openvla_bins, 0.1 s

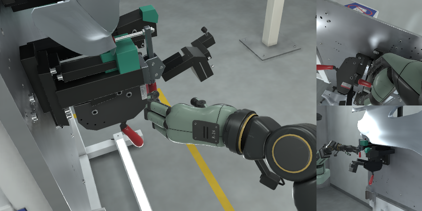R 33 1 586, -21 -43 88, -98 14 -16, 56, tips 15 11 125, 21 82 125, 4 83 125, -12 83 121. Camera 1701, -9 -74 -67

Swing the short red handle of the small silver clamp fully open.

125 130 129 137 125 125 126 128 128 128 128 128 128 128 128 128 128 128 128
